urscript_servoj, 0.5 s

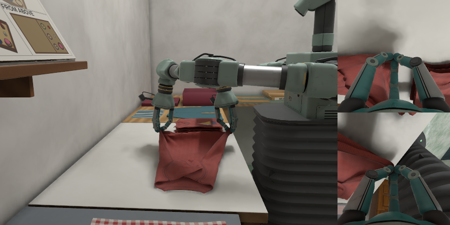R joints 88 30 -82 130 -114 110 62, 318 -78 79, -18 8 -98, -98 -6 17, 1, tips 0 -8 148, 6 5 149, -7 5 148. L joints 95 -5 -95 57 -124 101 -26, 605 -77 75, 18 0 -98, 53 -84 9, 0, tips 0 8 147, 8 -5 148, -7 -2 145. Torso joints 244. Base. Camera 420 1055 368, 12 -97 -20, -99 -12 -2
servoj([1.5369, 0.5194, -1.4393, 2.2630, -1.9827, 1.9153, 1.0851]) # right
rq_move(253) # right
set_thumb([0.000, -0.008, 0.148]) # right
set_index([0.006, 0.005, 0.149]) # right
set_middle([-0.007, 0.005, 0.148]) # right
servoj([1.6512, -0.0890, -1.6515, 0.9974, -2.1626, 1.7555, -0.4524]) # left
rq_move(255) # left
set_thumb([0.000, 0.008, 0.147]) # left
set_index([0.008, -0.005, 0.148]) # left
set_middle([-0.007, -0.002, 0.145]) # left
set_torso([0.244])
set_base([0.000, 0.000, 0.0000])

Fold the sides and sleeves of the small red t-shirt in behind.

servoj([1.5739, 0.5194, -1.4071, 2.2613, -1.9362, 1.9399, 1.0751]) # right
rq_move(195) # right
set_thumb([0.000, 0.018, 0.131]) # right
set_index([-0.026, -0.014, 0.122]) # right
set_middle([0.024, -0.013, 0.123]) # right
servoj([1.6932, -0.1126, -1.6495, 0.9615, -2.1511, 1.7738, -0.4753]) # left
rq_move(211) # left
set_thumb([0.000, -0.017, 0.131]) # left
set_index([-0.021, 0.012, 0.124]) # left
set_middle([0.017, 0.010, 0.126]) # left
set_base([0.000, 0.000, -0.0001])
